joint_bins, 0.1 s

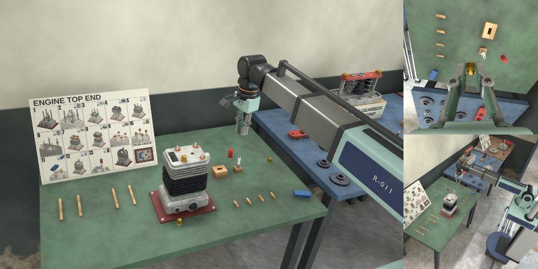R joints -5 93 127 127 0 -93 -99, 760 66 240, 0 0 -100, 97 24 0, 14. Torso joints 698. Base. Camera -109 606 850, 77 -35 -54, -36 -93 8

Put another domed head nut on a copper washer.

122 131 129 129 128 125 96 20 128 128 128 128
